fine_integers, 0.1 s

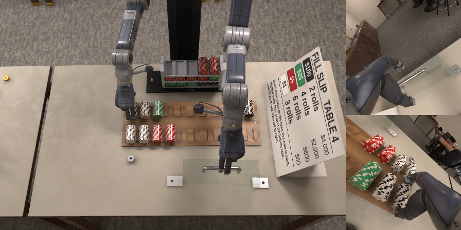R 424 -220 31, 0 0 -100, 100 1 0, 60, tips 15 10 124, 24 85 125, 7 86 125, -10 42 56, -22 42 51. L 702 122 245, -1 0 -100, -100 2 1, 82, tips 15 2 124, 23 -95 125, 7 -95 125, -10 -40 65, -21 -39 59. Base. Camera 1061 -5 1303, -43 -3 -90, -1 100 -3
42355,-22047,3144,-22101,-22272,-27,6042,1543,1007,12423,2389,8531,12518,661,8569,12509,-1036,4237,5576,-2168,4157,5074,70174,12216,24505,21925,-22361,-82,8164,1506,170,12446,2346,-9496,12541,654,-9491,12526,-955,-3999,6547,-2110,-3902,5929,0,0,0

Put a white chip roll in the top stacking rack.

42364,-22046,3135,-22111,-22280,-30,4558,1734,3487,12041,2279,7180,12430,637,7422,12333,-1015,4232,5573,-2104,4104,5151,71911,12277,24304,21989,-22385,8,8170,1515,117,12448,2343,-9513,12538,648,-9481,12519,-957,-4007,6529,-2093,-3916,5854,-22,-1,0
